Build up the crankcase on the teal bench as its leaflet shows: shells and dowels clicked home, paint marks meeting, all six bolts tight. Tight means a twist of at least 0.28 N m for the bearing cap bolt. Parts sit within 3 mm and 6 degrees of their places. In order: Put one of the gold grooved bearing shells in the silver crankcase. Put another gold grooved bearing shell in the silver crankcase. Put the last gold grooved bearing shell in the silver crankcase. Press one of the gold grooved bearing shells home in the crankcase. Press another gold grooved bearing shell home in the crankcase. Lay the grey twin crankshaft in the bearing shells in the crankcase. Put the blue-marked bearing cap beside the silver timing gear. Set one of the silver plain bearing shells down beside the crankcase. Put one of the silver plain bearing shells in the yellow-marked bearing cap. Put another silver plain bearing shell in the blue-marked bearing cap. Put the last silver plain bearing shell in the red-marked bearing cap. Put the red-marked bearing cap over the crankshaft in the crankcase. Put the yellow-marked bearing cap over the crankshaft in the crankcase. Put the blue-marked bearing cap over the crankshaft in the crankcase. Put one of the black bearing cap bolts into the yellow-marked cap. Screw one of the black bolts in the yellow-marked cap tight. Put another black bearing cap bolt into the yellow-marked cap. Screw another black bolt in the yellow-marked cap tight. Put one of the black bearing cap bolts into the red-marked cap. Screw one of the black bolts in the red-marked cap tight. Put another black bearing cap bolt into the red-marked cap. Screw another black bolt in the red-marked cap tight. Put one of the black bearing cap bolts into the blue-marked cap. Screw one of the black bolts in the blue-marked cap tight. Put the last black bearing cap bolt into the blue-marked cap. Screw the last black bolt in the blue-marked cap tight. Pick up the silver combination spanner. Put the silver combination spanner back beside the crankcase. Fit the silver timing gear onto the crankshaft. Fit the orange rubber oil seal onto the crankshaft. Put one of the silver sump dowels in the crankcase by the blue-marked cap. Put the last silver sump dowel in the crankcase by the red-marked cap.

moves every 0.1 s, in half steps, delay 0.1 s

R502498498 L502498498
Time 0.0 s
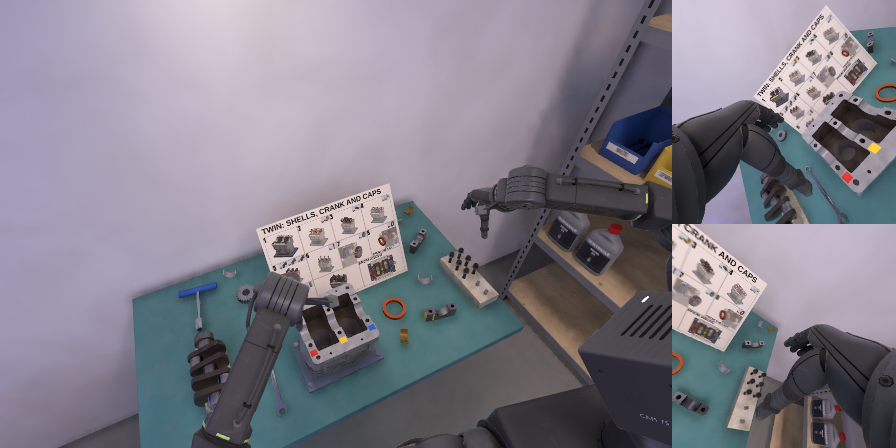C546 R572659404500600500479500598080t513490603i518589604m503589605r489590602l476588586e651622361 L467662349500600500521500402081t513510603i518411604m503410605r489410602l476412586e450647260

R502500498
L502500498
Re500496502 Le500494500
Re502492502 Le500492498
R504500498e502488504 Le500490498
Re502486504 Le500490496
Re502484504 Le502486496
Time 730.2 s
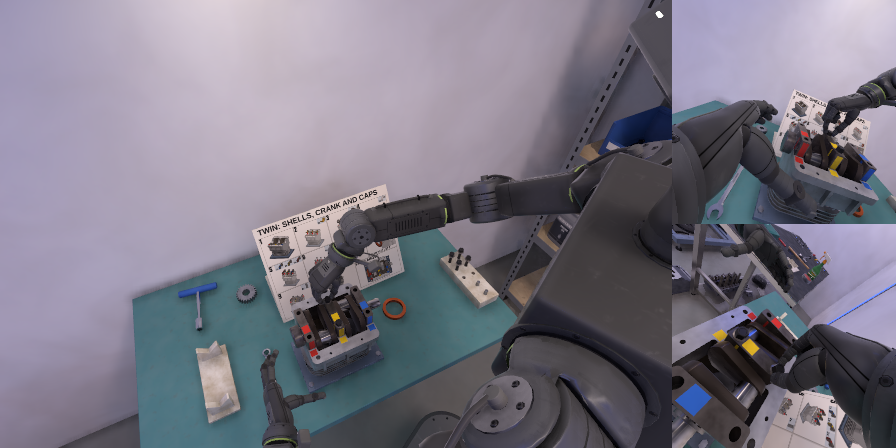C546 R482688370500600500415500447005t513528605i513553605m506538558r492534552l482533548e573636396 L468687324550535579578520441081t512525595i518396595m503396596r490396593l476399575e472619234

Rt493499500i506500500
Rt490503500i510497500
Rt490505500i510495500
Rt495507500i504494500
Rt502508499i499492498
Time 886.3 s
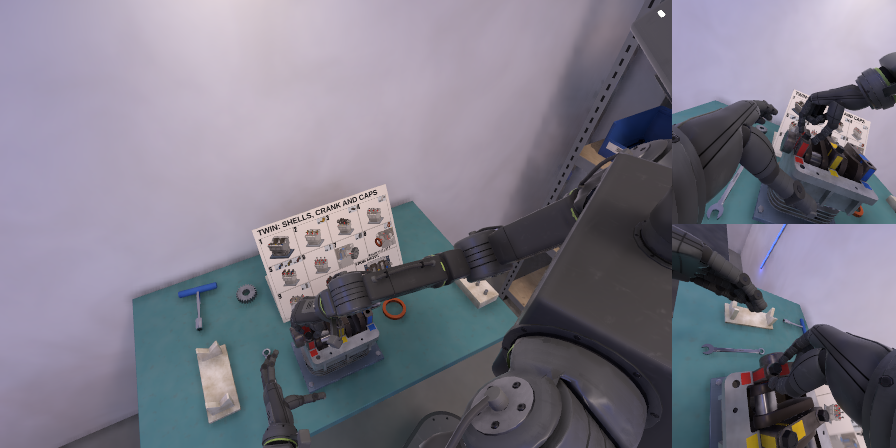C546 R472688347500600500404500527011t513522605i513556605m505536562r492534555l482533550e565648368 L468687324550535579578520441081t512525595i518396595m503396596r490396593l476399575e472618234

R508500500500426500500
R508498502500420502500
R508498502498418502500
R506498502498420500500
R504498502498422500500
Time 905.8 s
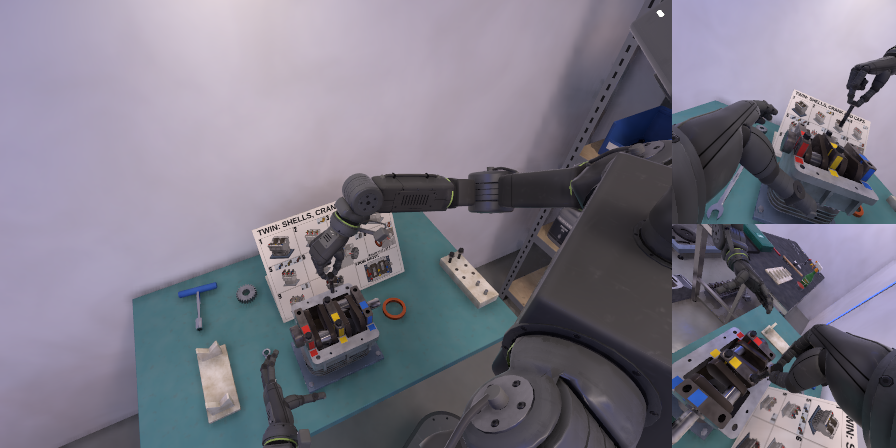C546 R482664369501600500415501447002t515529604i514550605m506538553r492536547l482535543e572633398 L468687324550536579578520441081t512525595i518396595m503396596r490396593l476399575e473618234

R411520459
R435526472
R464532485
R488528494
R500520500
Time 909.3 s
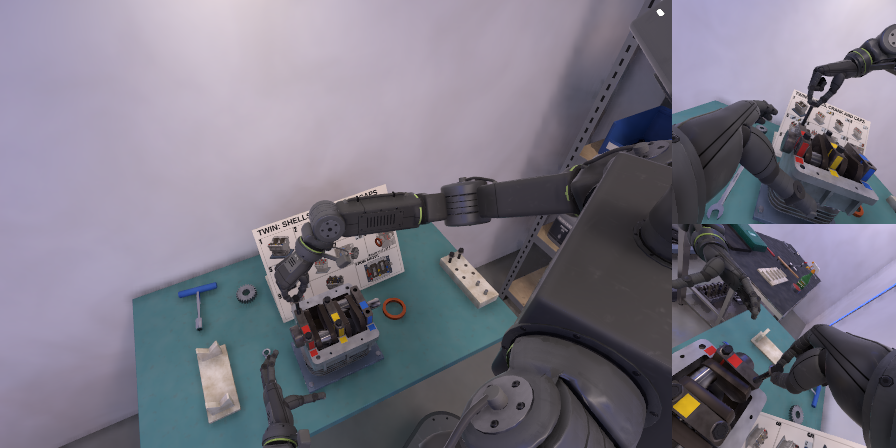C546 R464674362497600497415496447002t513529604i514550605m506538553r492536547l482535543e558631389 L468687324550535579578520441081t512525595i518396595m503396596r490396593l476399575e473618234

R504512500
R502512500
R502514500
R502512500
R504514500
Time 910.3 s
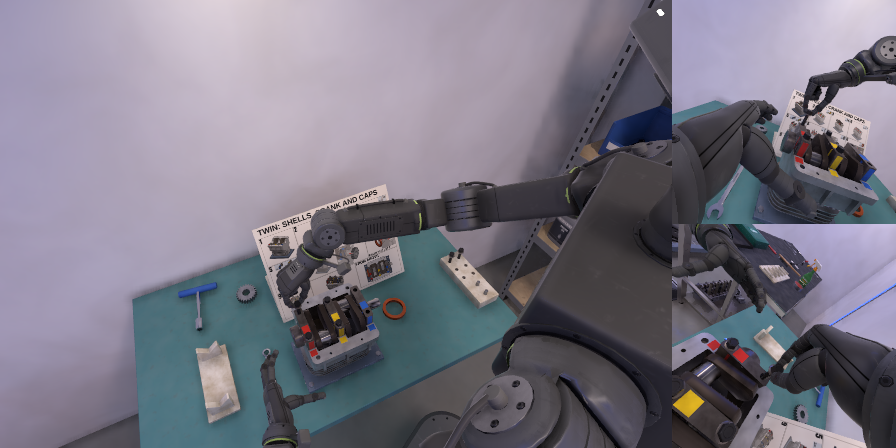C546 R465680362497600497415496447002t513529604i514550605m506538553r492536547l482535543e558633387 L468687324550535579578520441081t512525595i518396595m503396596r490396593l476399575e473618234

R504510500
R504508500
R504508500
R502506500t503515495
R502508500
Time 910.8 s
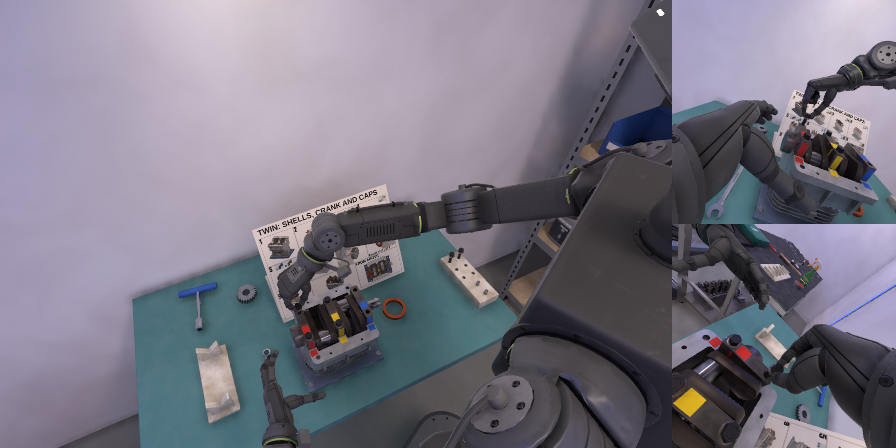C546 R465683362497600497415496447002t513529604i514550605m506538553r492536547l482535543e558633386 L468687324550535579578520441081t512525595i518396595m503396596r490396593l476399575e473618234

R502508500
R502510500502500498500
R502510500
R502508500504500498500
R504508500504500496500
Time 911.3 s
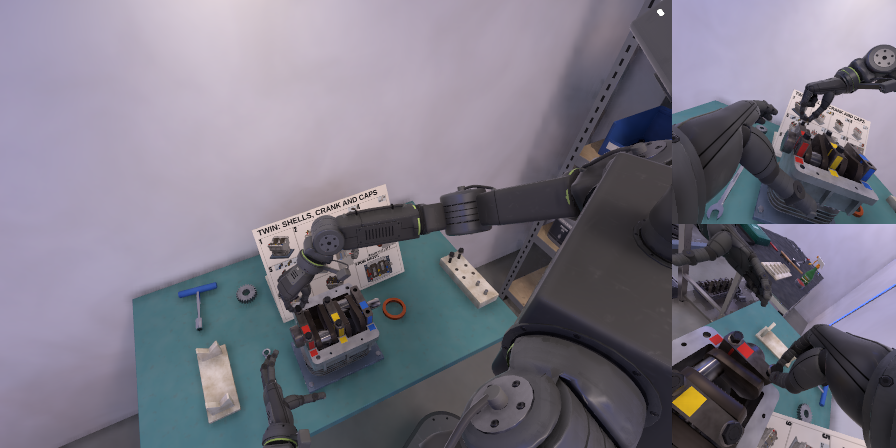C546 R464685362498600498415497447002t514529604i514550605m506538553r492536547l482535543e557634385 L468687324550535579578520441081t512525595i518396595m503396596r490396593l476399575e473618234

R504508500504500496500
R504508500
R504506500
R504496500
hold
Rt500514495i502484494
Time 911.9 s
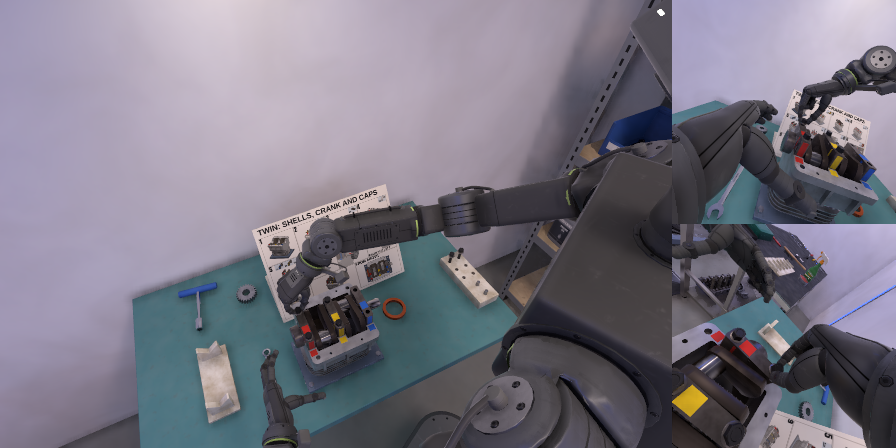C546 R464686362500600500415500447002t514529604i514550606m506538553r492536547l482535543e556633384 L468687324550535579578520441081t512525595i518396595m503396596r490396593l476399575e473618234

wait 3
R504498502t500507498i501493498m500500501r500500501
Rt500497500i500502500m500500502l500500501
Rt500495500i500505500r500499502l500499502
Rt497496500i504503500m500500502r500499502
Rt492499500i507500500m500500502
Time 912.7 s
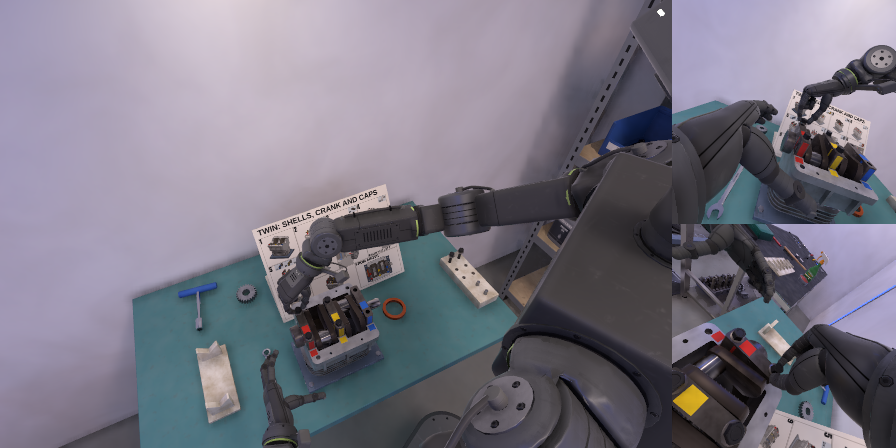C546 R464686362500600500415500447007t514526604i513554606m506537555r492535549l482535544e556633384 L468687324550535579578520441081t512525595i518396595m503396596r490396593l476399575e473618234

Rt490503500i510497500r500500502l501500501
Rt491505500i508496500m500500502
Rt498507500i503494499l500500501
Rt504509499i497491498l500500501
Rt508511498i494489497r500500501
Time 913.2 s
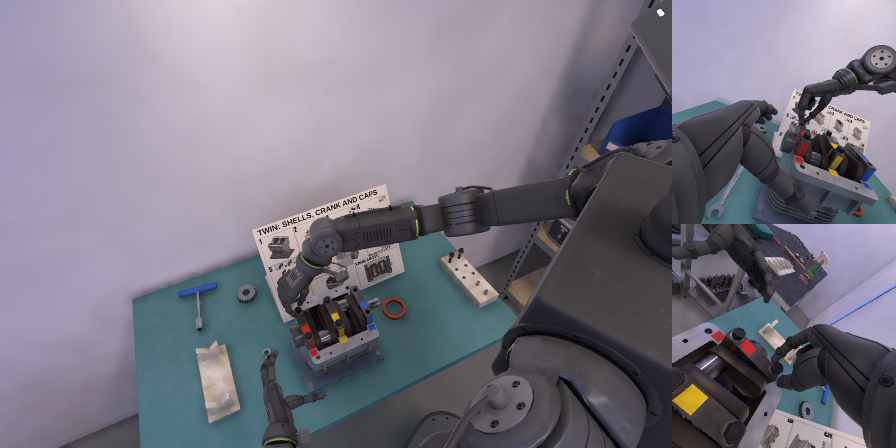C546 R464686362500600500415500447002t503529604i524550606m506537557r492535551l482534546e556633384 L468687324550535579578520441081t512525595i518396595m503396596r490396593l476399575e473618234

Rt509506499
Ri496491497m500500501
hold
Rt507507498i496491497l500500501
Rt508507497i496490496
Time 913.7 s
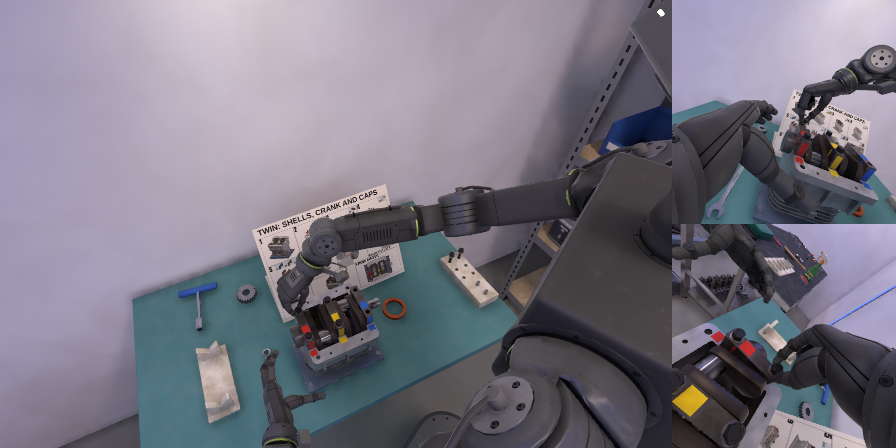C546 R464686362500600500415500447000t508531605i520549606m506537558r492535552l482534546e556633384 L468687324550535579578520441081t512525595i518396595m503396596r490396593l476399575e473618234

Rt508508497i496490496
Ri497489496
Rt506510496
hold
Rt502500500i498499500
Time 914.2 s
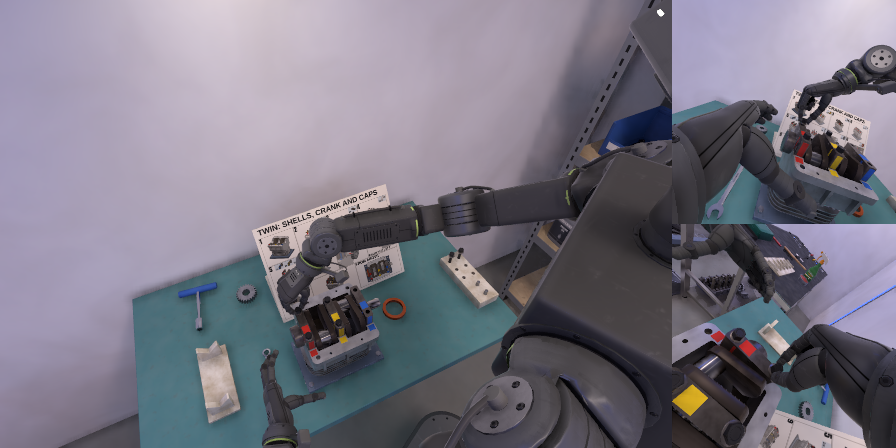C546 R464686362500600500415500447002t513529605i514551606m506537558r492535552l482534547e556633384 L468687324550535579578520441081t512525595i518396595m503396596r490396593l476399575e473618234

Rt502497500i498502500
Rt502495500i499503500
Rt499496500i501502499
Rt494498500i505501499
Rt490502500i509498500
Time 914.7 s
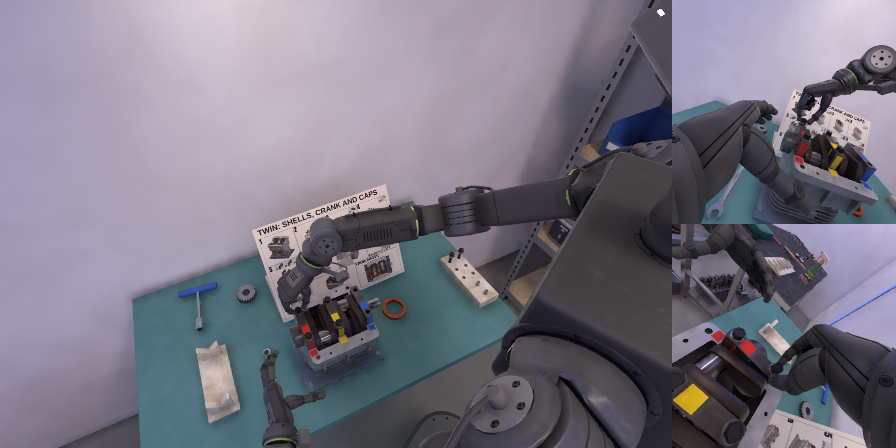C546 R464686362500600500415500447008t514525605i514554606m506537559r492535552l482534547e556633384 L468687324550535579578520441081t512525595i518396595m503396596r490396593l476399575e473618234

Rt489505500i510496500
Rt494506500i506495500
Rt501508499i500492498
Rt507510498i495489497
Rt508510498i494488497
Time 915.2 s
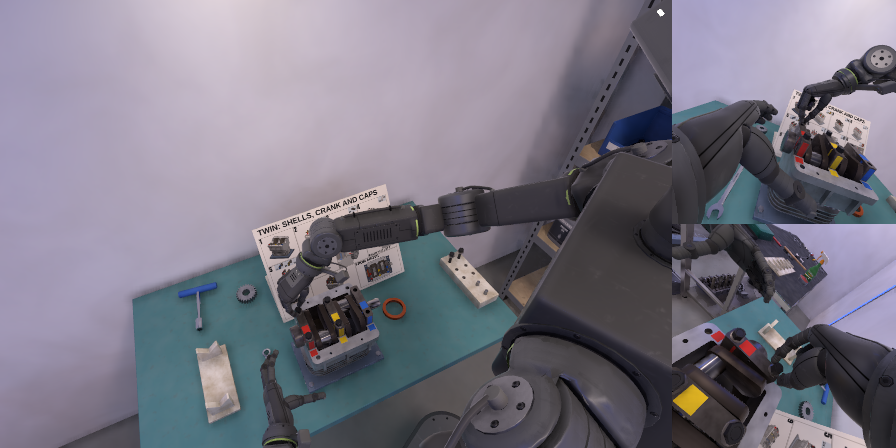C546 R464686362500600500415500447000t505532604i523549605m506537559r492535552l482534547e556633384 L468687324550535579578520441081t512525595i518396595m503396596r490396593l476399575e473618234

Rt508505499i496491497
Ri496491497
Rt508506498
Ri496491496
Rt508508497i496490496
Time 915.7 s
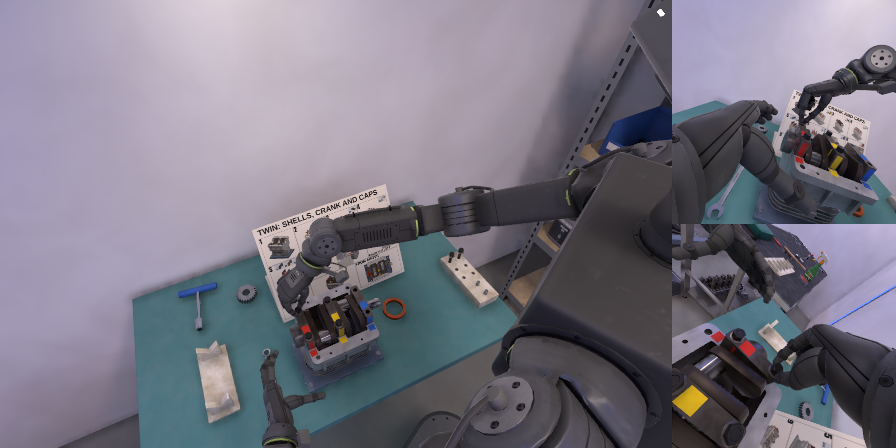C546 R464686362500600500415500447000t508531605i520550606m506537559r492535552l482534547e556633384 L468687324550535579578520441081t512525595i518396595m503396596r490396593l476399575e473618234

Ri496490496
Ri497489496
Rt506510496
hold
Rt502498500i499501500
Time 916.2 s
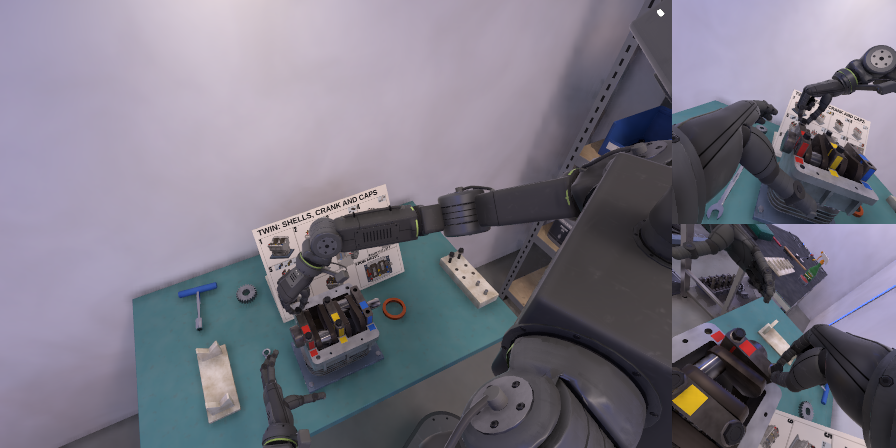C546 R464686362500600500415500447002t514529604i514551606m506537559r492535552l482534547e556633384 L468687324550535579578520441081t512525595i518396595m503396596r490396593l476399575e473618234

Rt502495500i499504500
Rt500495500
Rt496497500i503502500
Rt491500500i508499500
Rt489504500i510496500
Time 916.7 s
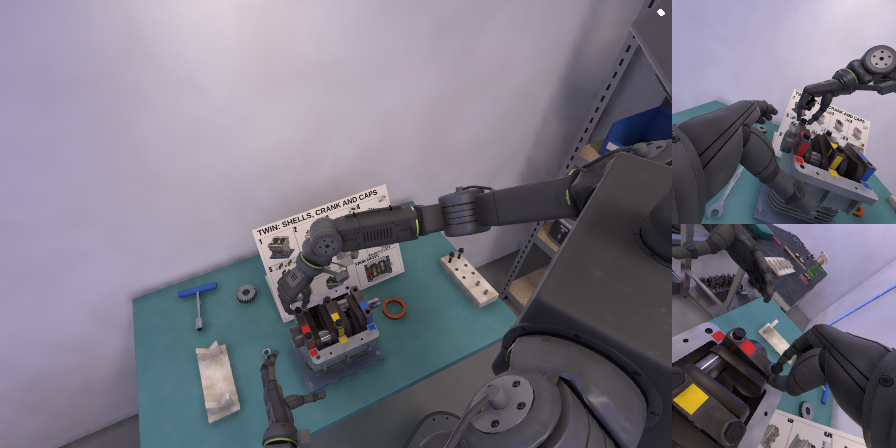C546 R465686362500600500415500447009t514525604i514555606m506537559r492535552l482534547e556633384 L468687324550535579578520441081t512525595i518396595m503396596r490396593l476399575e473618234

Rt492506499i508495499
Rt498507500i502493499
Rt504509499i496490498
Rt508510499i494488497
Rt508506499i495491497
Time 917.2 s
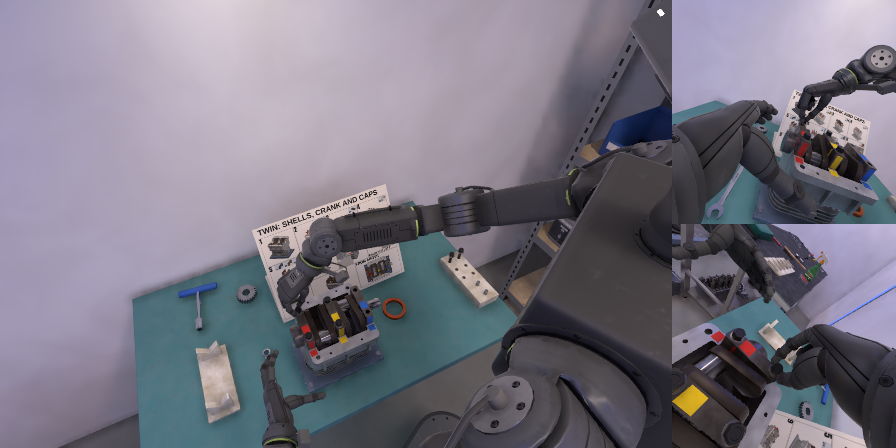C546 R464686362500600500415500447000t505532604i523549606m506537559r492535552l482534547e556633384 L468687324550535579578520441081t512525595i518396595m503396596r490396593l476399575e473618234

hold
Rt508506498
Ri496491496
Rt508507497
Ri496490496
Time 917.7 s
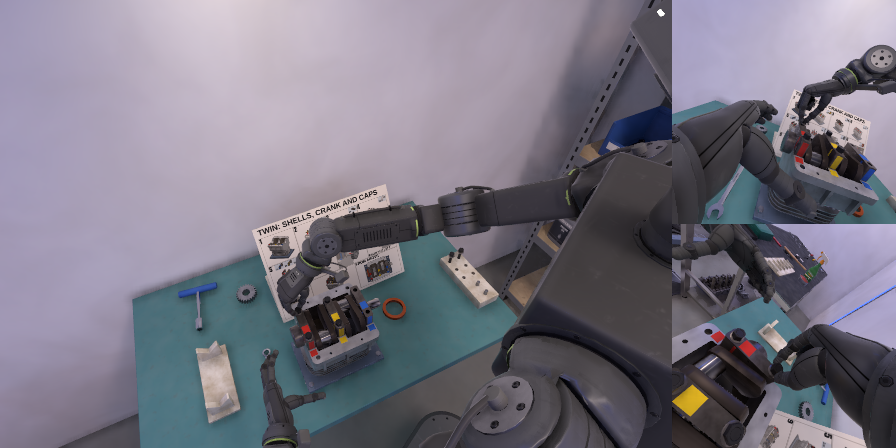C546 R464686362500600500415500447000t509531605i519550606m506537559r492535552l482534547e556633384 L468687324550535579578520441081t512525595i518396595m503396596r490396593l476399575e473618234

Rt507509497i497489496
hold
hold
Rt502499500i498500500
Rt502496500i498503500
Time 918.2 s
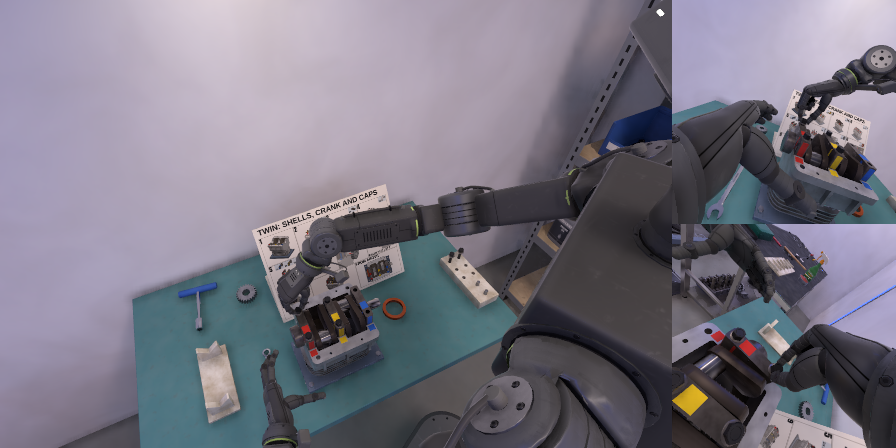C546 R464686362500600500415500447002t513530605i514551606m506537559r492535552l482534547e556633384 L468687324550535579578520441081t512525595i518396595m503396596r490396593l476399575e473618234

Rt502495500i499503500
Rt498496499i502502499
Rt492499499i506500499
Rt489503500i509498500
Rt490505500i509496500
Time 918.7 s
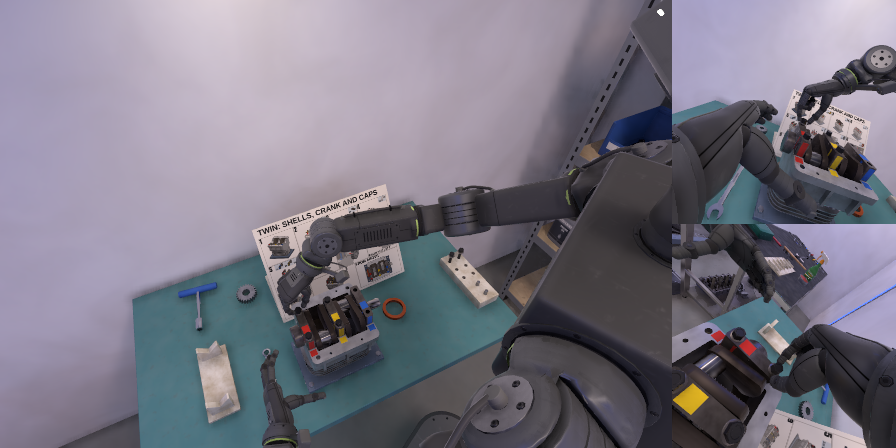C546 R464686362500600500415500447008t510525604i517554605m506537559r492535552l482534547e556633384 L468687324550535579578520441081t512525595i518396595m503396596r490396593l476399575e473618234

Rt496506500i505494500
Rt503508499i499491498
Rt507510498i495489497
Rt509507499
Ri495491497
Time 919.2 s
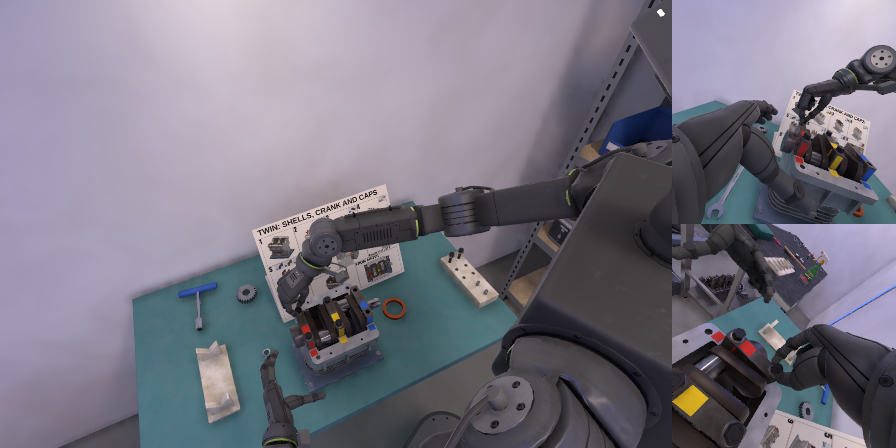C546 R464686362500600500415500447000t506533604i522549606m506537559r492535552l482534547e556633384 L468687324550535579578520441081t512525595i518396595m503396596r490396593l476399575e473618234

hold
Rt507507498i496491497
Rt507507497i496490496
Rt507508497
Rt507509497i497489496
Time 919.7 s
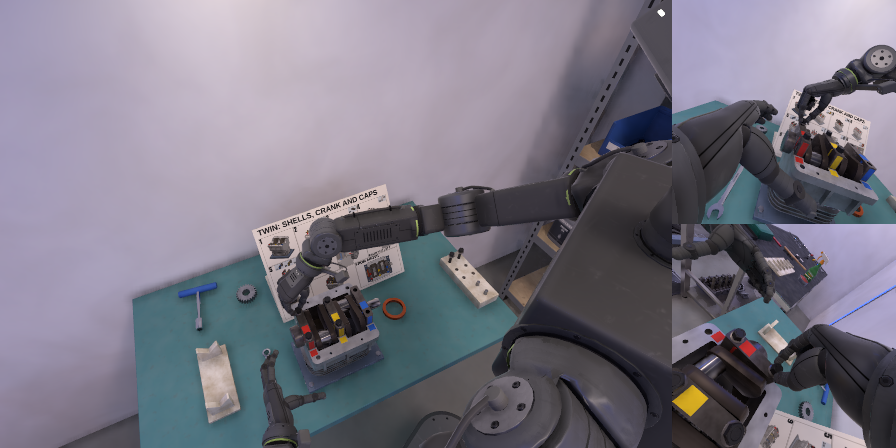C546 R464686362500600500415500447001t510530604i518551606m506537559r492535552l482534547e556633384 L468687324550535579578520441081t512525595i518396595m503396596r490396593l476399575e473618234

Ri498489496
Rt506510496
Rt502499500i498499500
Rt502497500i499501500
Rt501495500i499503500
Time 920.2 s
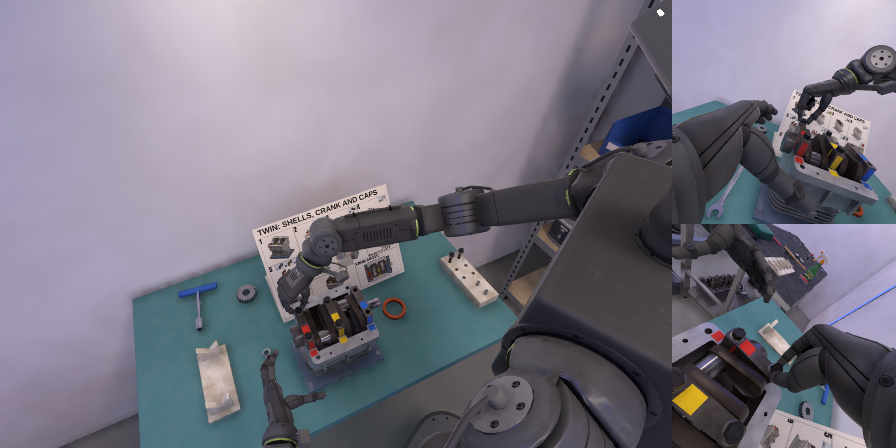C546 R464686362500600500415500447004t514528605i513552606m506537559r492535552l482534547e556633384 L468687324550535579578520441081t512525595i518396595m503396596r490396593l476399575e473618234

Rt500496499
Rt495498499i504501499
Rt491501500i509499500
R502500500t489504500i511496499
Rt493506500i507495499
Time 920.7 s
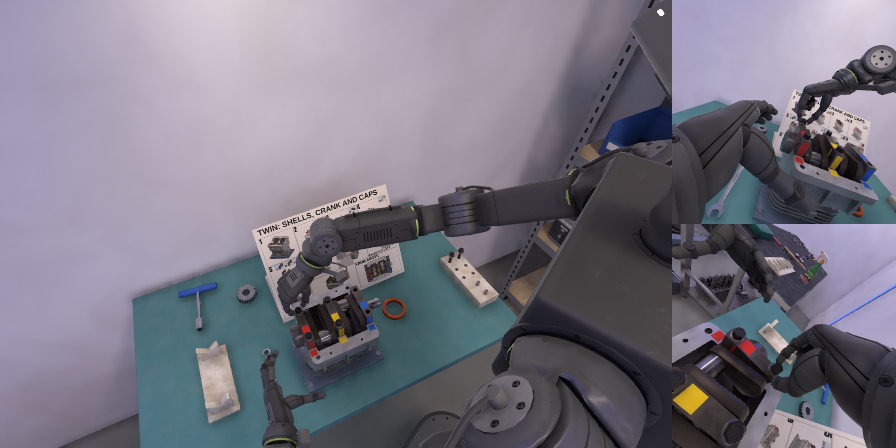C546 R464686362500600500415500447008t508525604i519554606m506537559r492535552l482534547e556633384 L468687324550535579578520441081t512525595i518396595m503396596r490396593l476399575e473618234

Rt499508500i500493499
R504498500t505510499i495490498
Rt508510498i494488497
Rt508506499i496491497
Rt508505499
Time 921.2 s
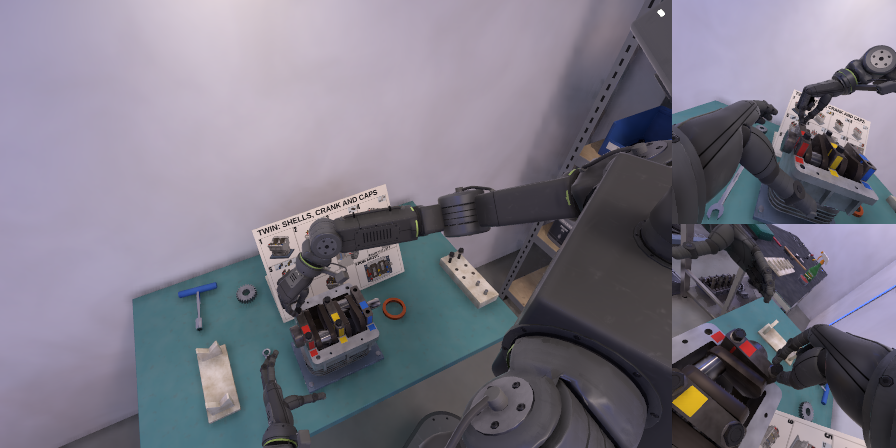C546 R464686362500600500415500447000t506533604i521549606m506537559r492535552l482534547e556633384 L468687324550535579578520441081t512525595i518396595m503396596r490396593l476399575e473618234

Ri496491497
Rt508506498
Rt508507497i496490496
Rt508508497i497489496
Ri497489496
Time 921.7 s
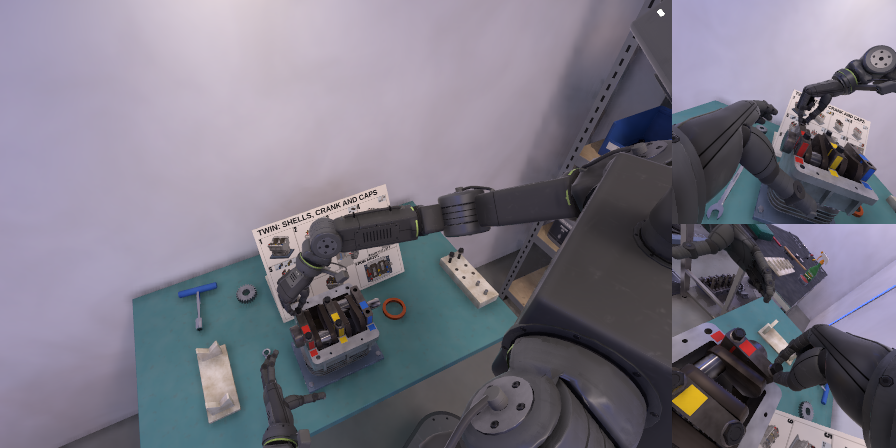C546 R464686362500600500415500447001t510531604i517551606m506537559r492535552l482534547e556633384 L468687324550535579578520441081t512525595i518396595m503396596r490396593l476399575e473618234

hold
Rt505510496i499488496
Rt502498500i499500500
Rt502495500i499503500
Ri500504500
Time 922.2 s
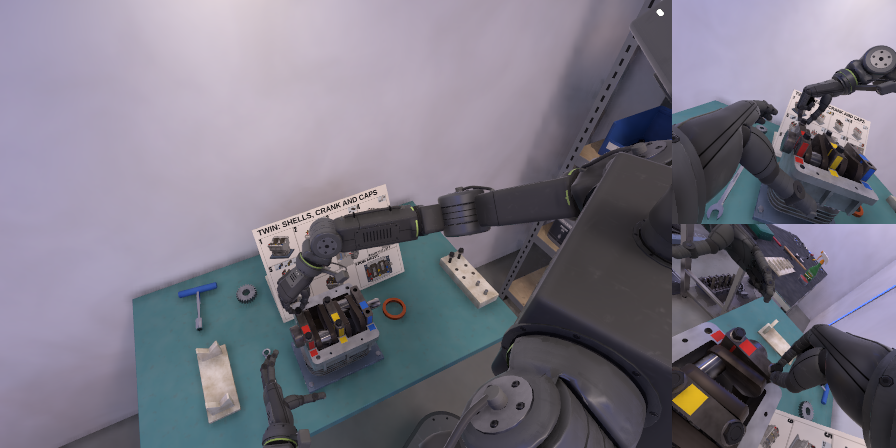C546 R464686362500600500415500447004t514528605i513552606m506537559r492535552l482534547e556633384 L468687324550535579578520441081t512525595i518396595m503396596r490396593l476399575e473618234

Rt497497499i503502499
Rt492500500i507500500
Rt489503500i510497500
Rt490505500i508496500
Rt497507499i503494499
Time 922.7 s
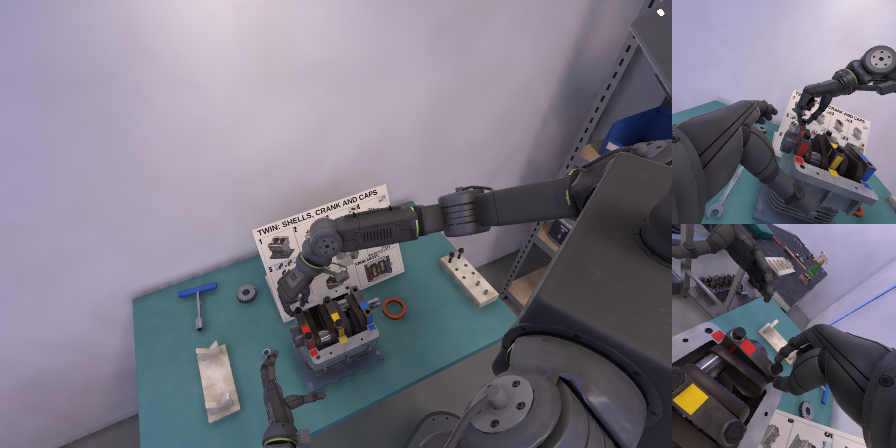C546 R464687362500600500415500447006t506526605i522553606m506537559r492535552l482534547e556633384 L468687324550535579578520441081t512525595i518396595m503396596r490396593l476399575e473618234

Rt504509499i498491498
Rt508511498i495488497
Rt508506499i495490497
Rt508505499
Ri496491497
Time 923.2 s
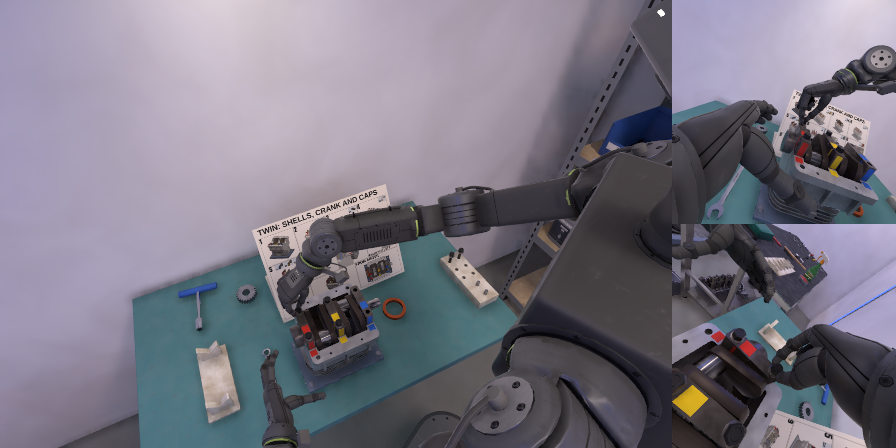C546 R464686362500600500415500447000t506533604i521549606m506537559r492535552l482534547e556633384 L468687324550535579578520441081t512525595i518396595m503396596r490396593l476399575e473618234

hold
Rt508507497i496490496
Rt508508497i496490496
Ri496489496
hold
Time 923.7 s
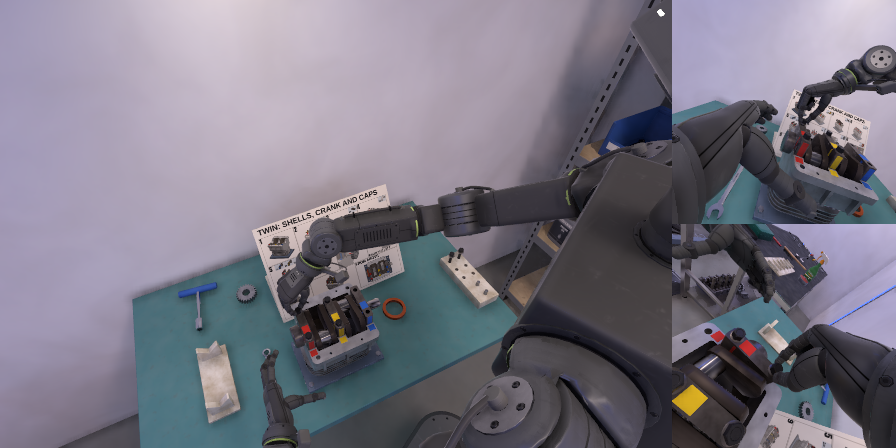C546 R464686362500600500415500447001t511530604i517551606m506537559r492535552l482534547e556633384 L468687324550535579578520441081t512525595i518396595m503396596r490396593l476399575e473618234

Rt506510496
Rt503499500i499499500
Rt502497500i498502500
Rt502495500i499503499
Rt499496500i501502499
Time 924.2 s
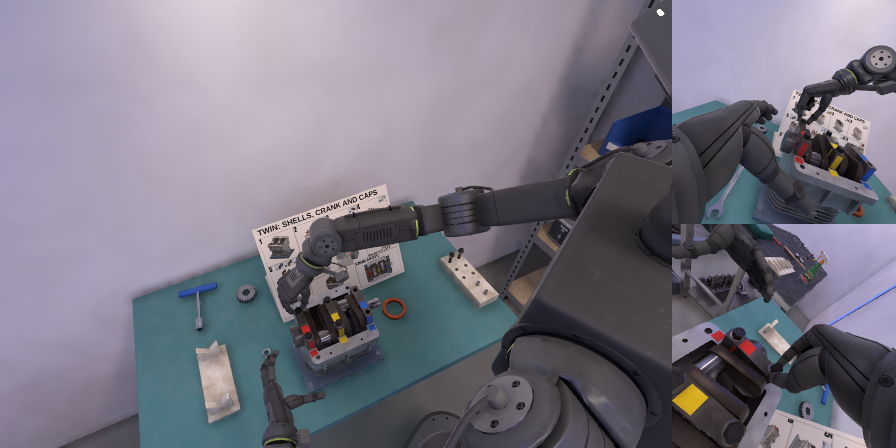C546 R464686362500600500415500447005t515527605i513553606m506537559r492535552l482534547e556633384 L468687324550535579578520441081t512525595i518396595m503396596r490396593l476399575e473618234

Rt493498500i505501500
Rt489502500i509498500
Rt489505500i510496500
Rt495506499i506495499
Rt501508499i499492498
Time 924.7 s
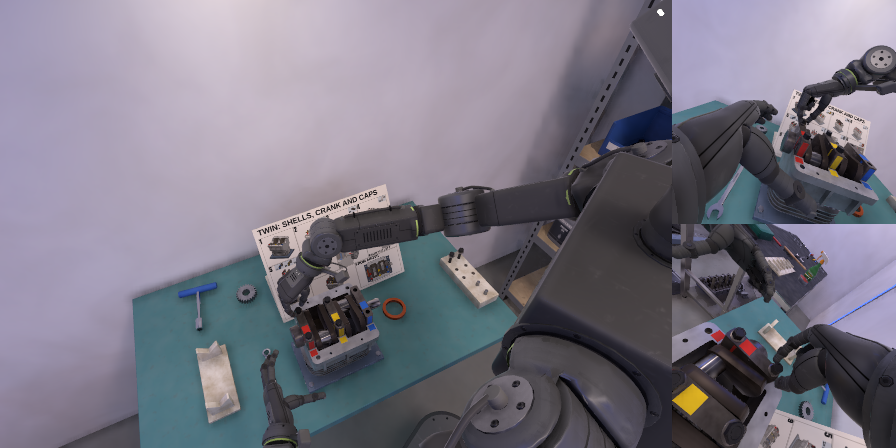C546 R464687362500600500415500447005t504527605i523552606m506537559r492535552l482534547e556633384 L468687324550535579578520441081t512525595i518396595m503396596r490396593l476399575e473618234

Rt507510498i495489497
Rt508510498i495488497
Rt508506500i496491498
Rt508505499i496492497
Rt508506498i495491496
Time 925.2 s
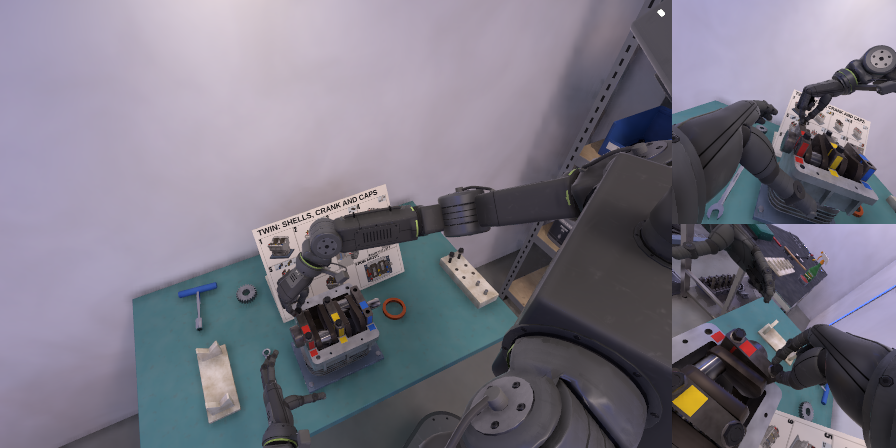C546 R464686362500600500415500447000t506533604i522548606m506537559r492535552l482534547e556633384 L468687324550535579578520441081t512525595i518396595m503396596r490396593l476399575e473618234

Rt508507497
Ri496490496
Rt507508497i496489496
Rt507509497
hold
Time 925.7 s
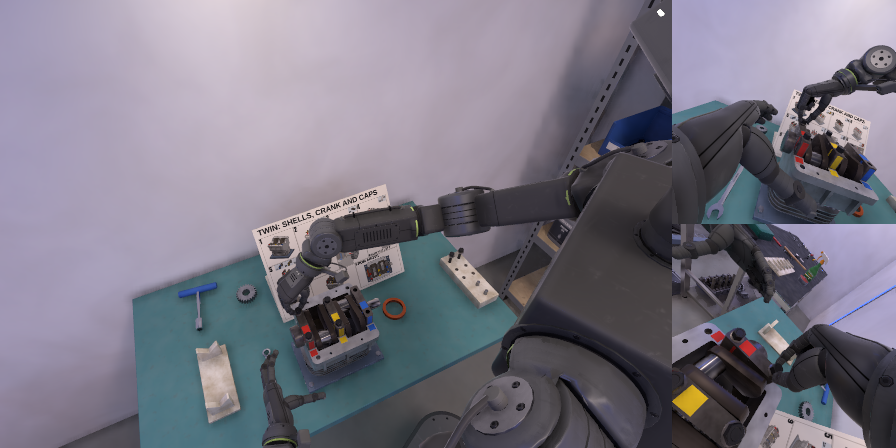C546 R464686362500600500415500447002t512530605i515551606m506537559r492535552l482534547e556633384 L468687324550535579578520441081t512525595i518396595m503396596r490396593l476399575e473618234

hold
Rt501498500i499501500
Rt501495500i499504500
Rt500495500
Rt496497500i504502500
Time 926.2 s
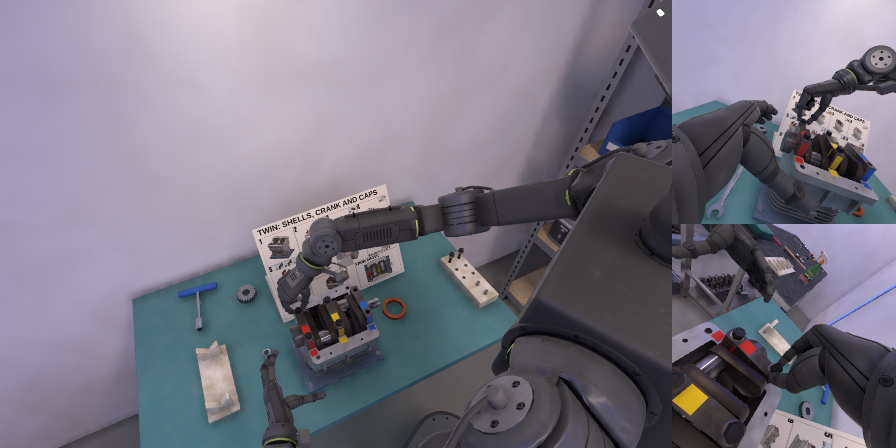C546 R464686362500600500415500447006t515526605i513553606m506537559r492535552l482534547e556633384 L468687324550535579578520441081t512525595i518396595m503396596r490396593l476399575e473618234

Rt491501500i508499500
Rt489504500i510496500
Rt492506499i507495499
Rt498507499i502493499
Rt505509499i497490498
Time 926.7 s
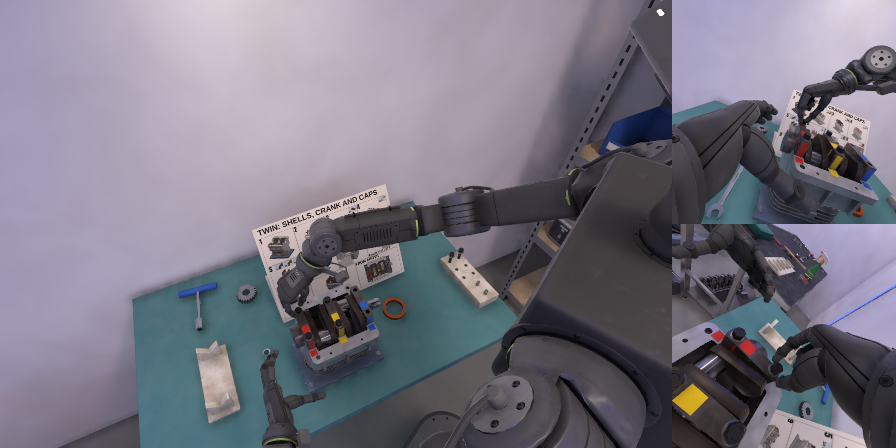C546 R464687362500600500415500447003t503529604i523551606m506537559r492535552l482534547e556633384 L468687324550535579578520441081t512525595i518396595m503396596r490396593l476399575e473618234

Rt508510498i495488497
Rt508506499i495491497
hold
Rt508506499
Rt508507498i496491496
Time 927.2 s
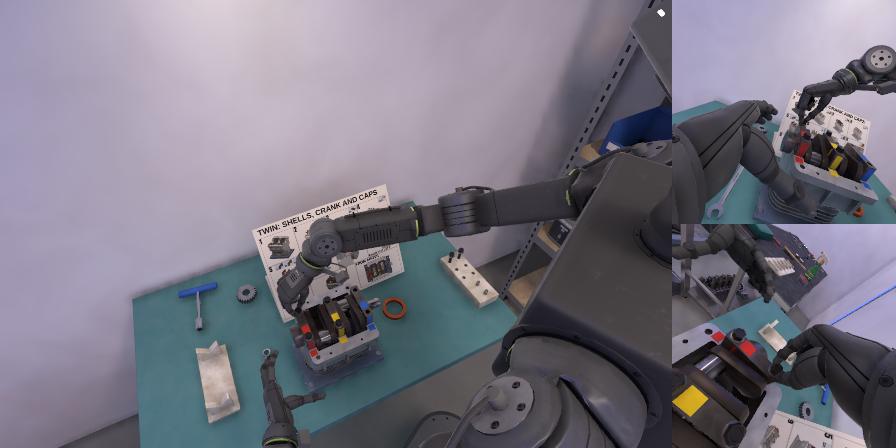C546 R464686362500600500415500447000t507532604i520549606m506537559r492535552l482534547e556633384 L468687324550535579578520441081t512525595i518396595m503396596r490396593l476399575e473618234

Rt508507497i496490496
Rt508508497i496490496
Ri497489496
Rt506510496
hold
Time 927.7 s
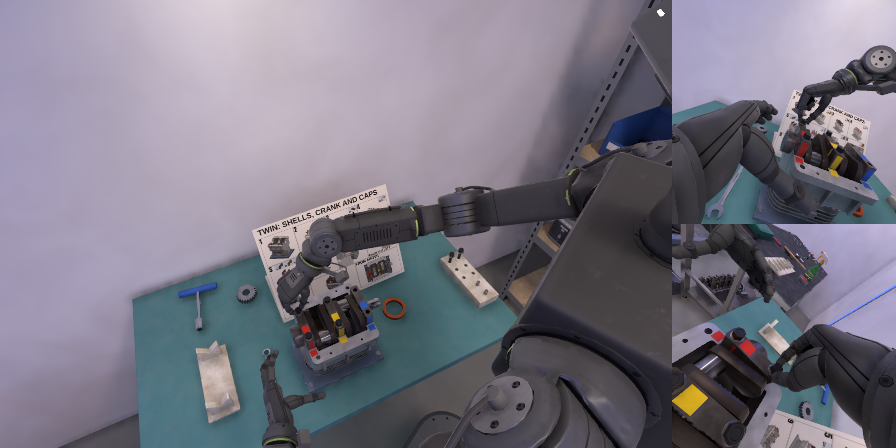C546 R464686362500600500415500447002t512530605i514551606m506537559r492535552l482534547e556633384 L468687324550535579578520441081t512525595i518396595m503396596r490396593l476399575e473618234

Rt502499500i499500500
Rt502496500i499503500
Rt501495500i499503500
Rt498497500i502502500
Rt493499500i506500500
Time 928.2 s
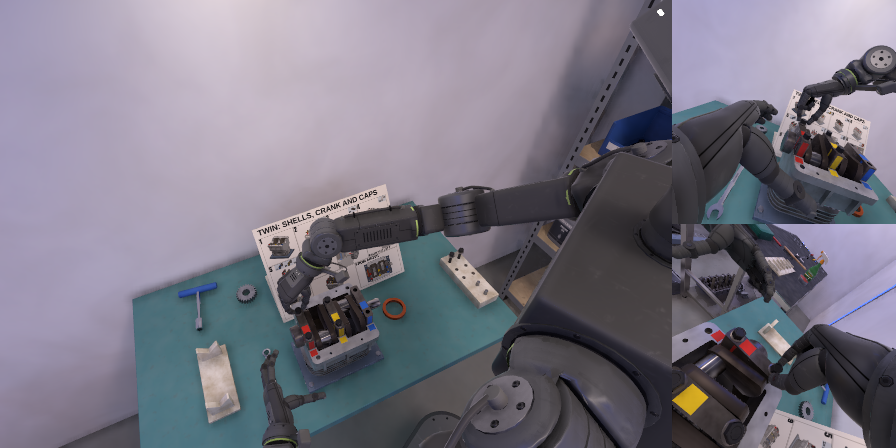C546 R464686362500600500415500447007t515525604i513554606m506537559r492535552l482534547e556633384 L468687324550535579578520441081t512525595i518396595m503396596r490396593l476399575e473618234

Rt490503500i510498500
Rt490505500i509496500
Rt495506500i504494499
Rt502508499i498491498
Rt507510498i495489497
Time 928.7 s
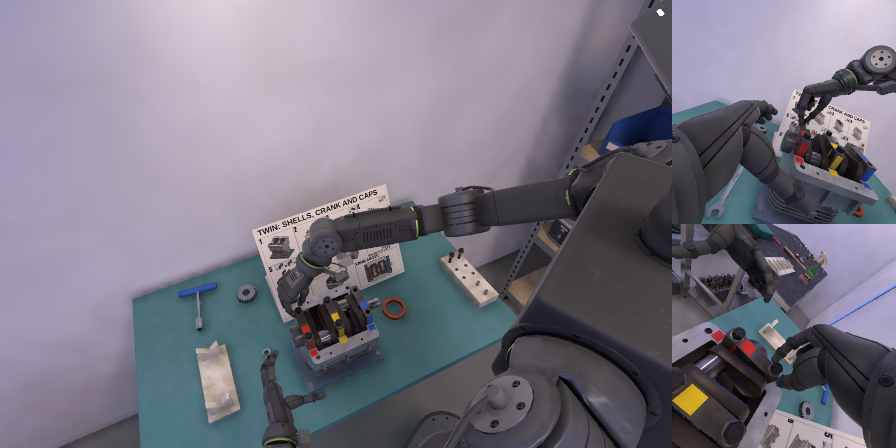C546 R464686362500600500415500447001t503530605i524550606m506537559r492535552l482534547e556633384 L468687324550535579578520441081t512525595i518396595m503396596r490396593l476399575e473618234

Rt509507499
R504500502i496491497
Rt508506499i496491497
Rt508506498
Rt508507497i496490496
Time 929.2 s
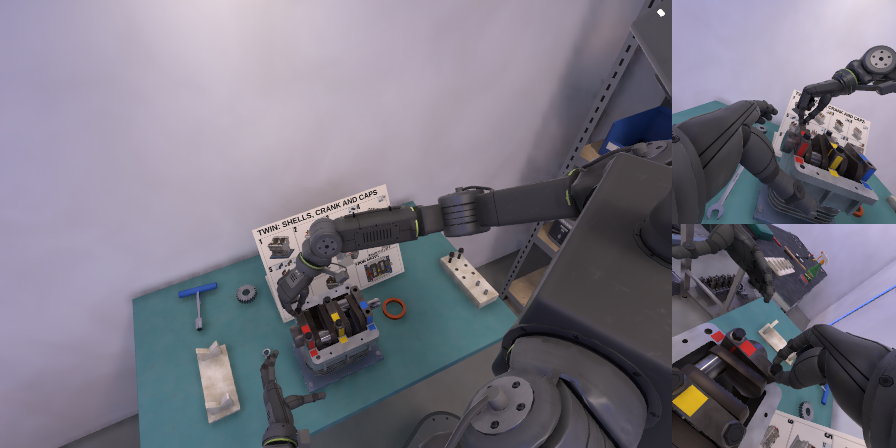C546 R464686362500600500415500447000t508532605i520550606m506537559r492535552l482534547e556633384 L468687324550535579578520441081t512525595i518396595m503396596r490396593l476399575e473618234

Ri496490496
Rt507508497i496489496
Rt507509497
Rt506510496
Rt502500500i499499500
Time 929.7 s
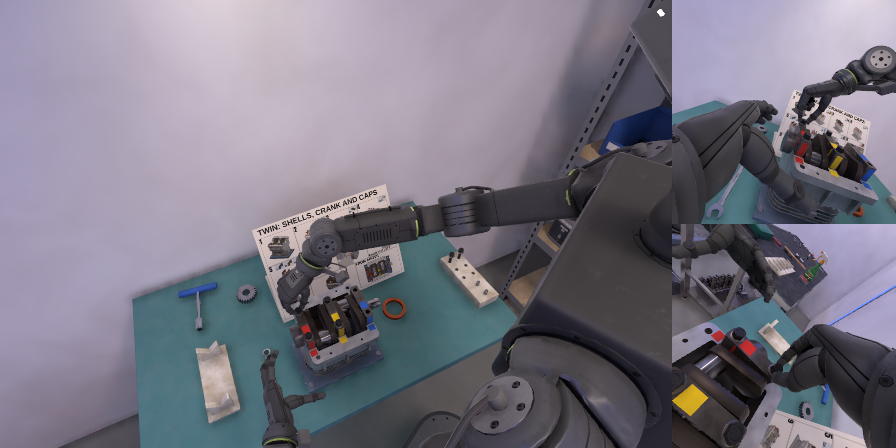C546 R464687362500600500415500447002t513529605i514551606m506537559r492535552l482534547e556633384 L468687324550535579578520441081t512525595i518396595m503396596r490396593l476399575e473618234

Rt502497500i499501500
Rt501495500i499503499
Rt500496500i500502499
Rt495498500i505501500
Rt491501500i509499500
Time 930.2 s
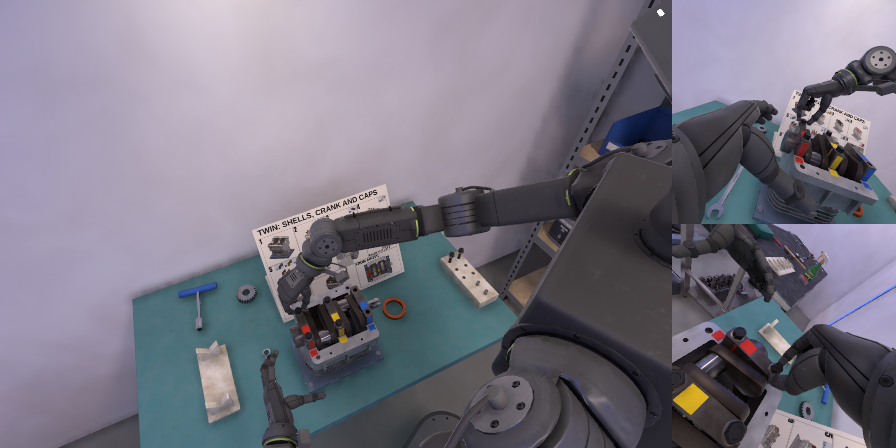C546 R464687362500600500415500447008t514525605i513554606m506537559r492535552l482534547e556633384 L468687324550535579578520441081t512525595i518396595m503396596r490396593l476399575e473618234

Rt489504500i510496500
Rt492506499i506495499
Rt499508499i500493499
Rt506510499i496490498
Rt508510499i494488497
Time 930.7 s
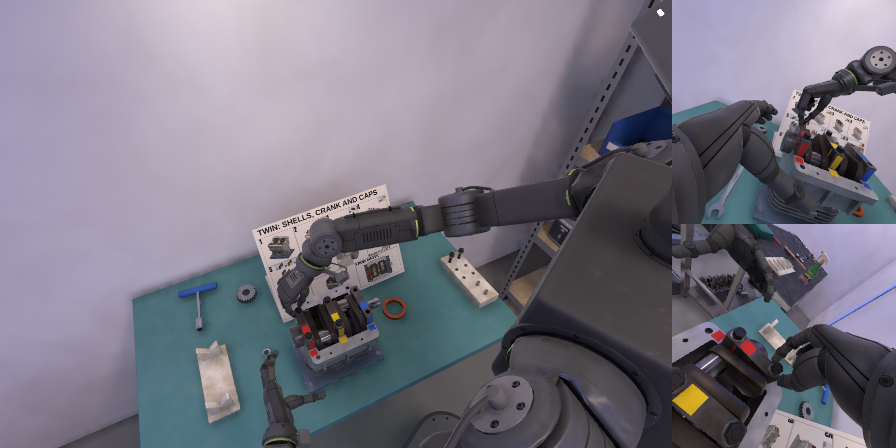C546 R464687362500600500415500447000t504532604i523550606m506537559r492535552l482534547e556633384 L468687324550535579578520441081t512525595i518396595m503396596r490396593l476399575e473618234

Rt508505499i496491497
Rt508505499
Rt508506498i497491496
Rt508507498i496490496
Rt508507497i496490496
